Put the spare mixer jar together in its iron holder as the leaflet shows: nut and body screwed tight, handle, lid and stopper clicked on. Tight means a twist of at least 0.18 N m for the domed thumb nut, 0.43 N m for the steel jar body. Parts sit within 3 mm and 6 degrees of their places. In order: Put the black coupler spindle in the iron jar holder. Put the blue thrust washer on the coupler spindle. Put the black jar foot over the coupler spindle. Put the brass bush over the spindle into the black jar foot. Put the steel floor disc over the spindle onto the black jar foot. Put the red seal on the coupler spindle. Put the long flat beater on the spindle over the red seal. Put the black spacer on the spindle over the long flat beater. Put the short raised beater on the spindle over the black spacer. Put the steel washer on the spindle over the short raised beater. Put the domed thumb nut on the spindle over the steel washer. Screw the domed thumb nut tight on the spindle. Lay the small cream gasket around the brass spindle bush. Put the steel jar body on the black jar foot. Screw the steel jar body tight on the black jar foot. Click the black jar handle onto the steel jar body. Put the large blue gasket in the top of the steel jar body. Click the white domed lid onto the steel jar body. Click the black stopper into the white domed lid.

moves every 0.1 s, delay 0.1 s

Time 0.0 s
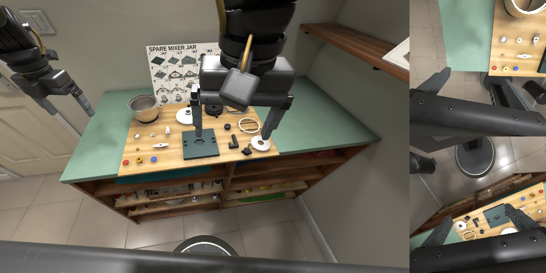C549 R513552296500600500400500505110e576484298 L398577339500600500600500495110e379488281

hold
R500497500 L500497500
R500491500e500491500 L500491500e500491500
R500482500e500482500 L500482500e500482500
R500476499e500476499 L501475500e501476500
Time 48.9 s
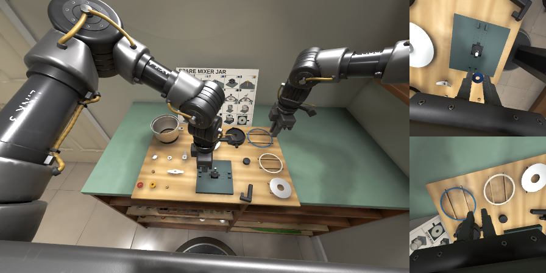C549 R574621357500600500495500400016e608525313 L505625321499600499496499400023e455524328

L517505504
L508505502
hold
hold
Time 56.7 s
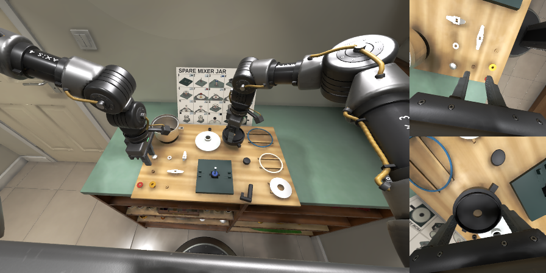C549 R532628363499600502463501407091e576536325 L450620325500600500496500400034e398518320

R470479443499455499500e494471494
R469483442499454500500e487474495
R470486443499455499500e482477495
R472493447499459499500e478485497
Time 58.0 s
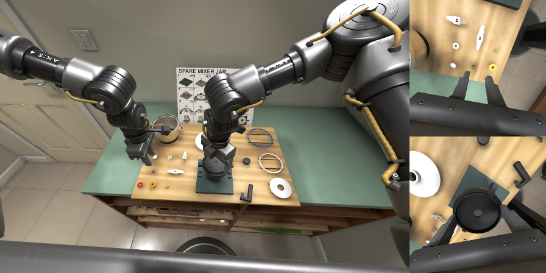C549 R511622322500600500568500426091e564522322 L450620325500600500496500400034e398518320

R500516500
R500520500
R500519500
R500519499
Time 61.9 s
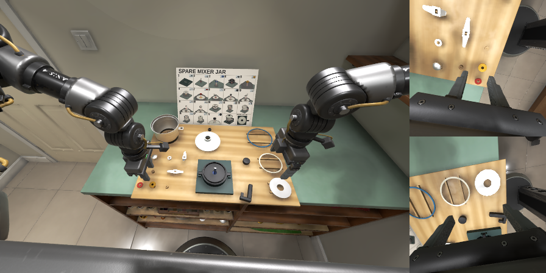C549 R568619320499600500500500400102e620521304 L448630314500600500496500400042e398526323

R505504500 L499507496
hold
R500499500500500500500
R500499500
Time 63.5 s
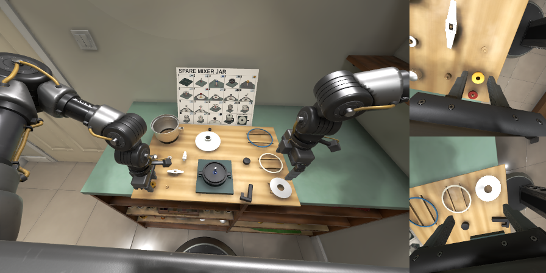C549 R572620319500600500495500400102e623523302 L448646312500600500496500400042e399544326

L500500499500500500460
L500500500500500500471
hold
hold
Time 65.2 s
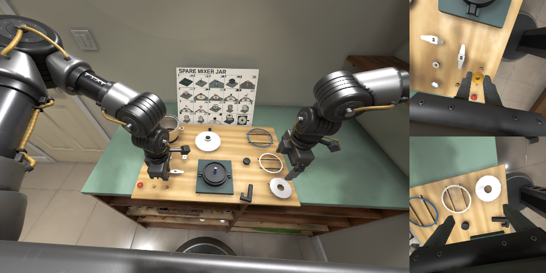C549 R572620319500600500495500400102e623523302 L468630315499600500496500400025e418529330

L563485510e556491500
L563488510e555493497
L557492509
L550496508
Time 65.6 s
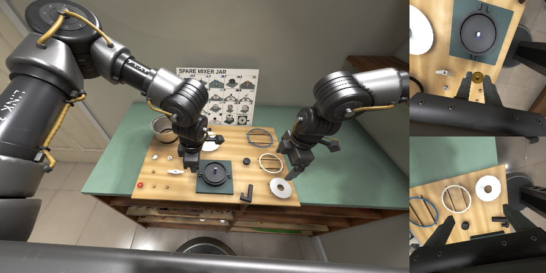C549 R572620319500600500495500400102e623523302 L497623320499600500496500400025e447524329

L535501506
L522505504
L510504502
hold
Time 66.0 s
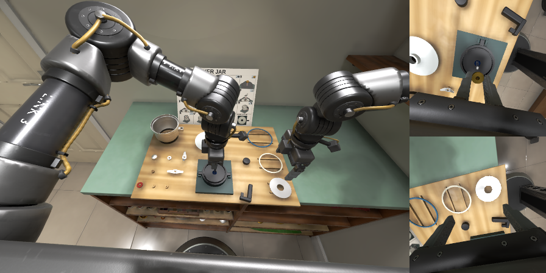C549 R572620319500600500495500400102e623523302 L510623322499600500496500400025e456526328

L500500500
L500500500
hold
L500504500
L500510500
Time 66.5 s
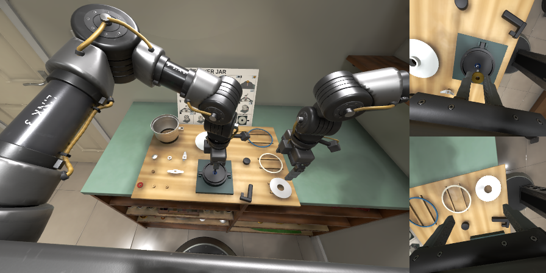C549 R572620319500600500495500400102e623523302 L511623322500600500496500400025e457526328

L500513500
L500511500
L500509500
L499507500
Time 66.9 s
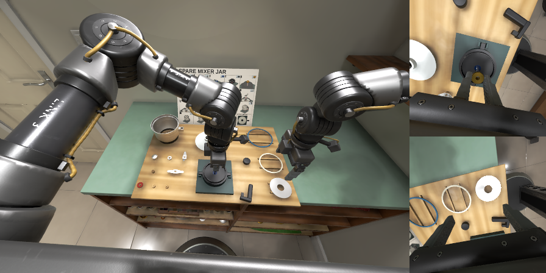C549 R572620319500600500495500400102e623523302 L511628322500600500496500400025e458530329

L499509499
L500514500
L500518500
L500519500e504511501
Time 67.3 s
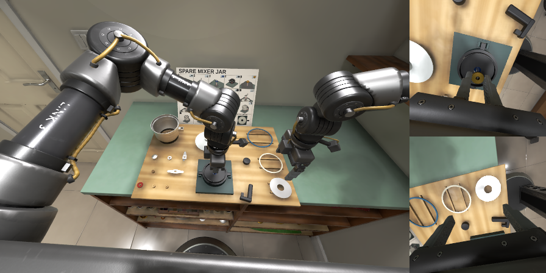C549 R572620319500600500495500400102e623523302 L511632322500600500496500400025e459533330

L500515500
L500508501
L499503500
hold
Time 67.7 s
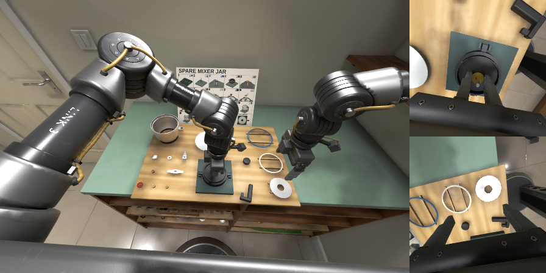C549 R572620319500600500495500400102e623523302 L511638322500600500496500400025e460537330

L499501499
L500500499
L501500499
hold
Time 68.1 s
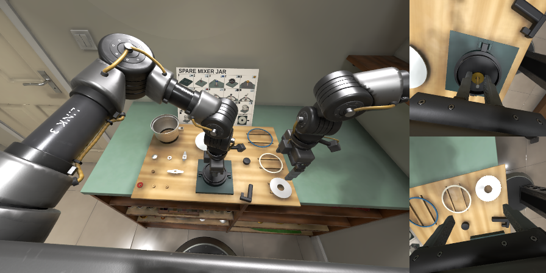C549 R572620319500600500495500400102e623523302 L511639322500600500496500400025e460537330

L501501500
L500503500
L500504500
L499504500
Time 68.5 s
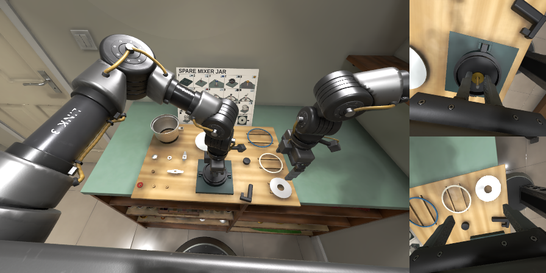C549 R572620319500600500495500400102e623523302 L511639322500600500496500400025e460538330

hold
hold
L500500500
hold
hold
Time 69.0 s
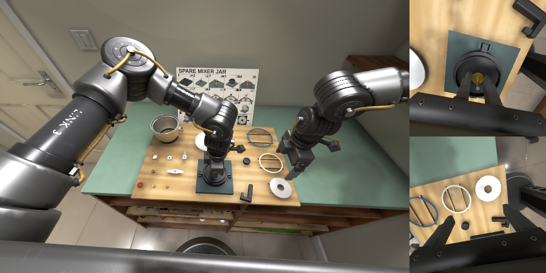C549 R572620319500600500495500400102e623523302 L511640322500600500496500400025e460538330

L500500500500500500514
L500500500500500500511
hold
hold
L500494500
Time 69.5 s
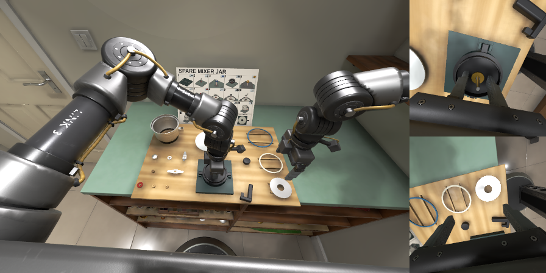C549 R572620319500600500495500400102e623523302 L511640322500600500496500400036e460539330

L500484500
L498473500
L494466499
L483466500
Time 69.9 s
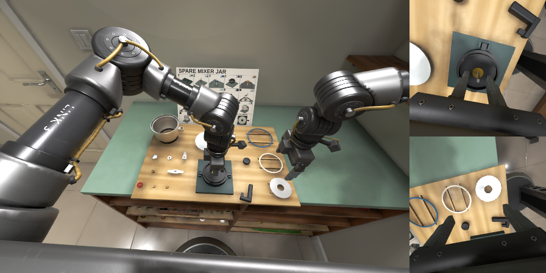C549 R572620319500600500495500400102e623523302 L510631322500600500496500400036e457531329

L466470502e465473500
L450476503e452476500
L442482503e444481499
R500502498500496500500 L440488502e441488497
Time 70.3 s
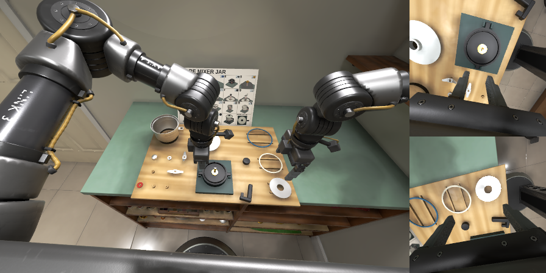C549 R572620319500600500495500400102e623523302 L496621323500600500496500400036e445523330

R503507493500489500500 L439490502e439491494
R506514488500481500500 L439493502e440493490
R508519484500473500500 L440496503
R508522482500470500500 L445500502
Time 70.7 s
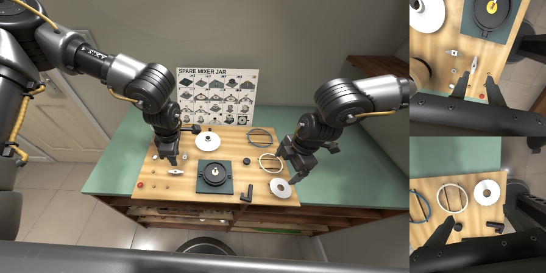C549 R574625315500600500521500402102e626527302 L468617324500600500496500400036e413519326

R508524483500471500500e507516499 L452502502
R506523486500476500500 L463504502
R505520490500484500500 L475507501
R503513495500492500500e505516500 L486507500
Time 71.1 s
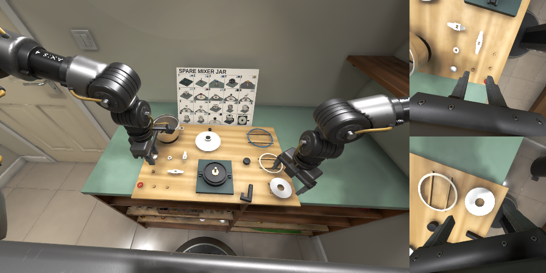C549 R577634310500600500551500414102e628532302 L453619325500600500496500400036e400520321

R502506498500497500500 L494504500
hold
R500500500
hold
R499502500
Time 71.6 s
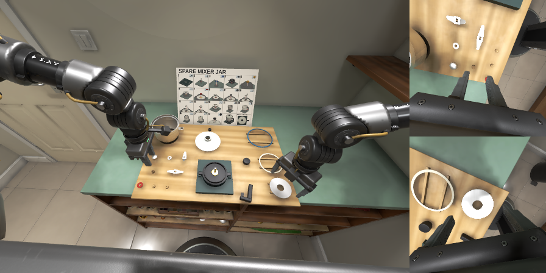C549 R577636309500600500555500417102e629536301 L450620325500600500496500400036e396522320

R500511500
R501520500
R501525500
R500524500e500523503
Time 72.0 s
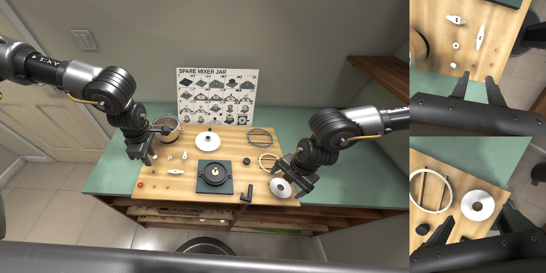C549 R577641309500600500555500416102e629540302 L450620325500600500496500400036e396522320

R500518500e502522500
R500510500e502516499
R500504499
hold
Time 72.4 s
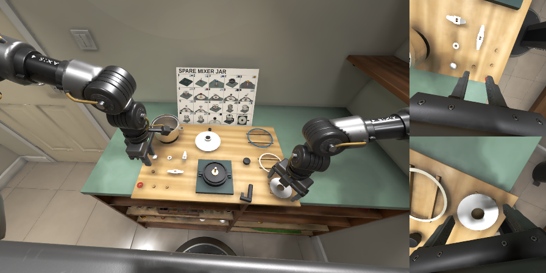C549 R577648309500600500555500416102e629548303 L450620325500600500496500400036e396522320

hold
R500500500
R500500500500500500460
R500500500500500500460
R500500500500500500460
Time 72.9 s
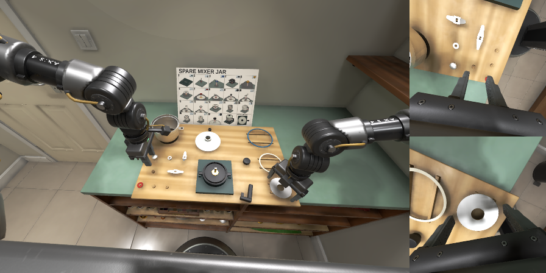C549 R577649309500600500555500416102e629548303 L450620325500600500496500400036e396522320

R500500500500500500460
R500500500500500500490
R500500500500500500490
R500500500500500500490
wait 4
R499489500
